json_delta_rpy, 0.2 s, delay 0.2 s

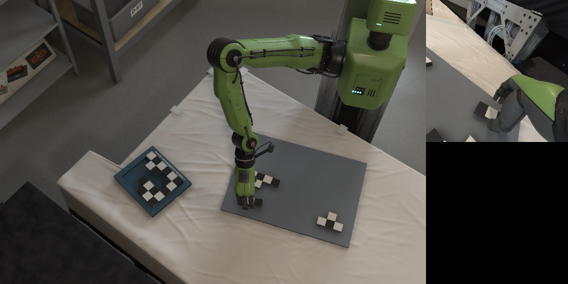R 471 -292 55, -1 12 -99, 100 8 0, 42, tips 15 18 124, 24 75 125, 6 75 125, -10 40 66. Base. Camera 1277 -194 1753, -50 -14 -86, -24 97 -1

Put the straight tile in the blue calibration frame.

{"arm": {"position": {"x": 0.2, "y": 0.1, "z": 1.7}}}
